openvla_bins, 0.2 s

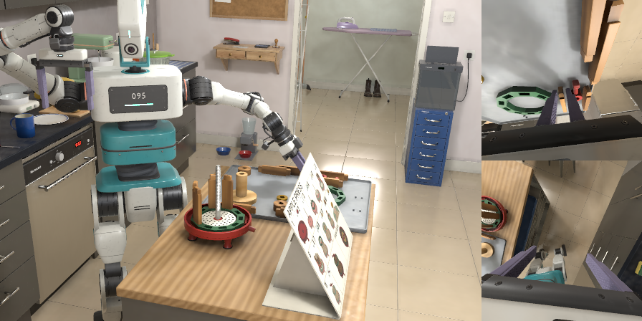R -521 -168 1598, -2 94 35, -100 -4 6, 128. L 267 65 2012, 57 81 13, 28 -34 90, 22. Base. Camera 1679, 2 -94 -35

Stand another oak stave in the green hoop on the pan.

128 128 128 128 128 128 255 128 129 129 128 128 128 0 128 128 128
